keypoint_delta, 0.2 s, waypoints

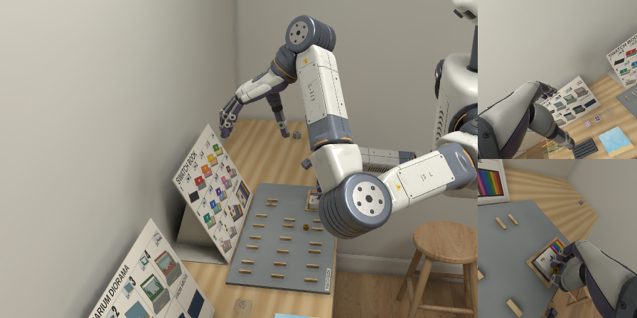R 262 964 1746, -1 100 0, -12 0 99, 9, tips 14 34 124, 24 57 125, 6 58 124, -10 43 56, -22 42 51. L 26 466 1131, 0 100 0, 98 0 -19, 96, tips 15 12 123, 21 -106 124, 4 -106 125, -13 -107 122, -28 -104 102. Base. Camera 1015, -1 42 91, 100 2 0

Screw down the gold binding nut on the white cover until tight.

R497501499493500512516500492t502511497i499495499m500496498r500500500l500500500 L500500501 B500499500
